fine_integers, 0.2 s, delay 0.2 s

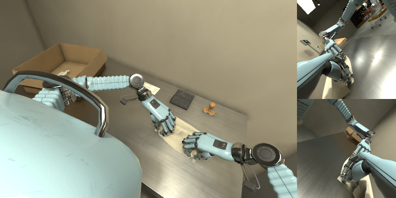R 483 -153 917, 1 4 -100, 7 100 4, 10, tips 17 79 126, 24 104 126, 6 107 127, -11 104 123, -28 107 106. L 517 22 917, 4 -5 -100, 17 98 -5, 11, tips 16 -79 126, 24 -105 127, 6 -107 127, -11 -105 123, -28 -107 106. Camera 135 -91 1462, 66 33 -68, 51 -85 9
48346,-15286,91653,1166,31342,647,1002,1658,7883,12587,2441,10392,12648,610,10678,12662,-1147,10427,12261,-2777,10687,10619,51694,2158,91678,2566,30821,-777,1058,1646,-7866,12648,2438,-10455,12665,617,-10691,12699,-1139,-10460,12270,-2809,-10742,10648

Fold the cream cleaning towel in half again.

48395,-14767,91216,1134,31379,672,97,1663,8188,12382,2442,9830,12649,610,10097,12662,-1147,9846,12260,-2777,10106,10618,51621,1683,91248,2580,30853,-779,0,1641,-8406,12432,2437,-9767,12661,618,-10032,12699,-1138,-9735,12271,-2709,-10023,10649
